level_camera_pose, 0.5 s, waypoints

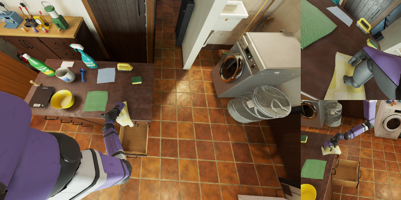R -273 870 253, 0 100 1, 7 -1 100, 39, tips 14 17 122, 21 71 123, 4 72 122, -12 67 120, -28 69 108. Base. Camera 1476, 0 93 36, 100 0 0
R432717313500600501507499600039t500500500i500500500m500500500r500500500l500500500 B500500500

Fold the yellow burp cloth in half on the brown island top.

R434718328500600501495498600036t500503500m500501500
